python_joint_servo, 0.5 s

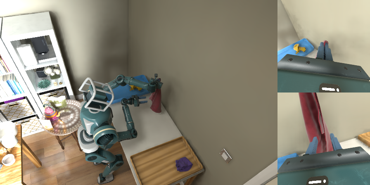R joints 50 -9 -68 98 -40 -97 -118, 513 83 1055, 99 -13 -7, -13 -99 0, 42. L joints 122 -7 -99 48 -127 106 74, 619 79 1285, 64 67 -38, 67 -73 -14, 3. Torso joints 354. Base. Camera -39 -993 2451, 28 62 -73, 93 -36 4
right.servo_j([0.867, -0.163, -1.183, 1.716, -0.700, -1.697, -2.060])
right.gripper.move(0.042)
left.servo_j([2.137, -0.120, -1.725, 0.840, -2.221, 1.845, 1.298])
left.gripper.move(0.003)
torso.move(0.354)
base.move(0.000, 0.000, 0.000)

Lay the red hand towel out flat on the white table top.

right.servo_j([0.904, -0.199, -1.158, 1.553, -0.701, -1.625, -2.000])
right.gripper.move(0.030)
left.servo_j([2.137, -0.122, -1.726, 0.839, -2.222, 1.846, 1.300])
left.gripper.move(0.000)
